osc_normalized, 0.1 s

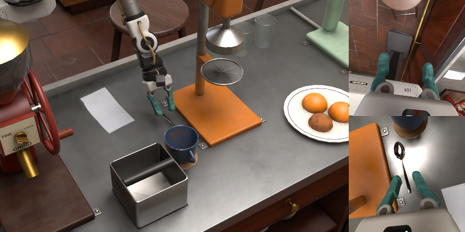R 263 -659 906, 0 -52 -86, -100 0 0, 24. L 335 -63 1101, 0 0 -100, 0 -100 0, 72. Camera -280 -1599 1905, 38 62 -69, 85 -52 0

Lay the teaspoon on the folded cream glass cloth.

[0.008, -0.024, -0.007, -0.003, 0.005, -0.001, 0.34, 0.000, 0.002, 0.000, 0.000, 0.000, 0.000, -1.00]
